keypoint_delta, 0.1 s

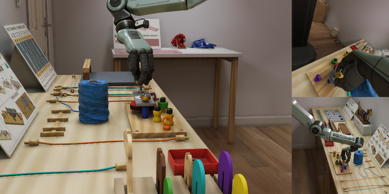R -16 210 1241, 0 100 0, 46 0 -89, 19, tips 20 35 148, 31 73 150, 8 75 150, -13 52 68. Camera 318, 0 21 98, 100 -1 0

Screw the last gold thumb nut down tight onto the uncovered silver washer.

R500501500506500487493500513t501516496i499493498m499493497r500500500
